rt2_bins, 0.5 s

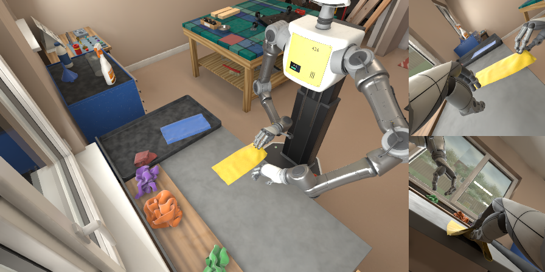R 422 28 41, 83 1 -56, 56 0 83, 0, tips 16 38 136, 25 53 135, 7 54 136, -11 51 132. L 590 218 99, 7 -25 -96, -26 93 -26, 35, tips 14 -25 134, 24 -76 135, 6 -77 135, -11 -77 132. Base. Camera 1134 607 1061, -37 -59 -72, -81 59 -7

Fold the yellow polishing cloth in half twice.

0 128 128 128 128 128 128 255 128 128 128 128 128 128 128 128 128 128 128 128 128 128 128 128 128 128 169 128 128 128 128 128 128 128 128 128 128 128 128 128 128 128
